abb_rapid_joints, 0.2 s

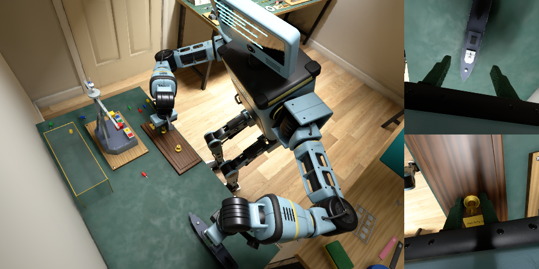R joints 102 20 -75 100 70 -101 -28, 489 -56 35, 0 -1 -100, 97 23 0, 30. L joints 114 75 -72 101 -91 99 -47, 482 462 141, 0 0 -100, 96 29 0, 74. Torso joints 298. Base. Camera 710 538 889, -36 -48 -80, -90 40 17
T_ROB_R: MoveAbsJ [101.8,20.2,-74.7,99.7,70.5,-100.9,-28.1], vmax, fine, tool0;
T_ROB_R: g_MoveTo 29.7;
T_ROB_L: MoveAbsJ [114.4,75.0,-72.3,100.9,-90.7,98.8,-47.4], vmax, fine, tool0;
T_ROB_L: g_MoveTo 73.6;
Set_torso [298.3];
Set_base [0.0,0.0,0.0];

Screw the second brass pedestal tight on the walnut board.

T_ROB_R: g_MoveTo 20.7;
Set_base [-0.1,0.0,0.0];
